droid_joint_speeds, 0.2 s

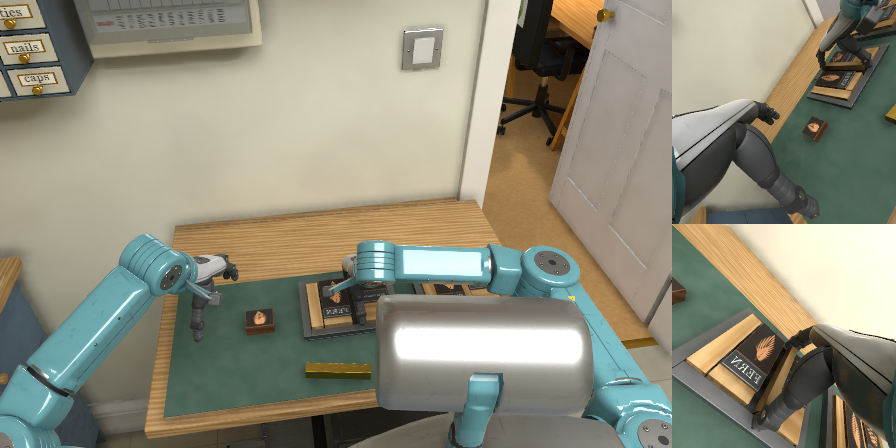R joints 105 6 -85 89 53 -89 79, 581 42 925, 2 -1 -100, 100 3 2, 96, tips 15 -16 120, 21 108 122, 4 114 122. L joints 132 74 -92 116 94 -74 23, 502 304 1034, 1 0 -100, -93 37 0, 96, tips 15 25 116, 21 -118 117, 5 -119 117. Torso joints 184. Camera -155 171 1729, 77 -10 -63, -15 -99 -3

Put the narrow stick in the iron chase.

[-0.02, 0.00, -0.01, 0.00, -0.02, 0.01, 0.01, 0.00, 0.000, 0.000, 0.000, 0.000, 0.000, 0.000, 0.000, 0.000, 0.000, 0.00, 0.00, 0.00, 0.00, 0.00, 0.00, 0.00, 0.00, 0.000, 0.000, 0.000, 0.000, 0.000, 0.000, 0.000, 0.000, 0.000, 0.000]
